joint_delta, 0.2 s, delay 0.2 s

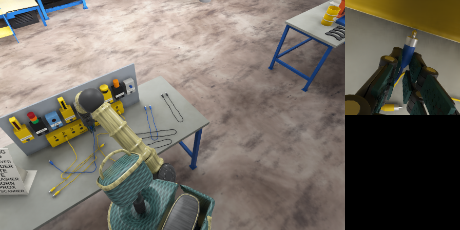R joints 137 5 -18 99 15 -37 1, 755 -426 74, 4 -2 -100, -48 -88 0, 13. Torso joints 555. Base. Camera -204 239 1433, 27 -59 -76, -90 -43 1

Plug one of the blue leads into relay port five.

R496501498492500523500487 B500500500
